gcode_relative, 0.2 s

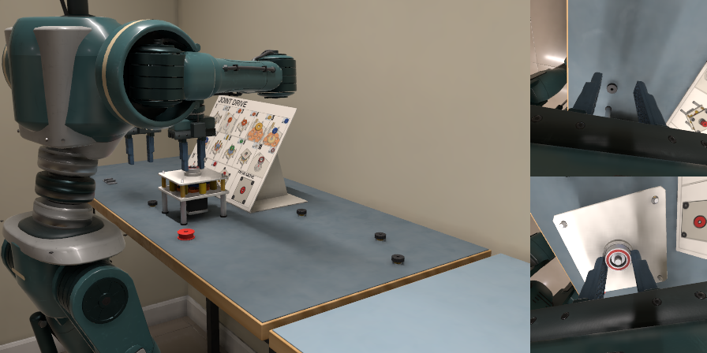R 359 107 133, 0 0 -100, 98 -18 0, 34. L 334 317 120, 0 0 -100, 99 -17 0, 45. Base. Camera -480 -1050 455, 67 71 -24, 73 -69 0

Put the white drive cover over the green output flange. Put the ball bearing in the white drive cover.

T1 G91 G1 X0.0 Y0.0 Z-2.7 A0.0 B0.0 C0.0 S25.8
